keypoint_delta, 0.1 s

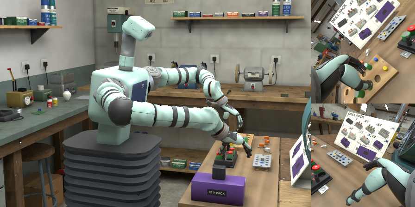R 282 444 1406, 7 86 50, 99 0 -14, 81, tips 13 -10 103, 18 89 104, 3 90 105. L 350 455 1818, 1 100 0, -95 1 32, 31, tips 12 -18 105, 18 -62 105, 4 -62 105. Base. Camera 542, 0 18 98, 100 0 0

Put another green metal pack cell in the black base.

R500500500t500500500 L516503539496501502505501499t500502500i500499500m500499500 B500500500
